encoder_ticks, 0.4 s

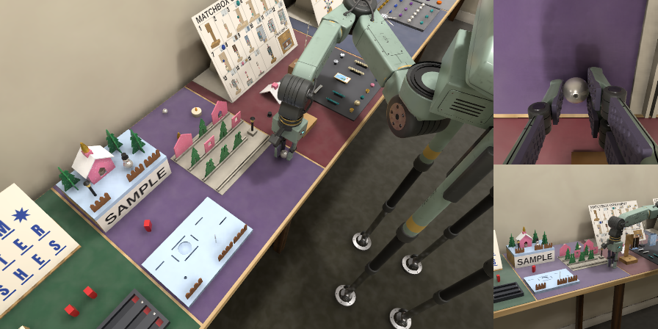R joints 52 100 -86 140 -81 85 11, 517 103 22, 0 0 -100, 98 -21 0, 23. Torso joints 614. Base. Camera 350 707 827, 25 -52 -82, -90 -44 0
2636,3186,1069,3646,1130,3011,2169,23,614,0,0,2048

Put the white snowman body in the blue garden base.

2590,3219,1132,3614,1201,3033,2192,0,614,0,0,2048
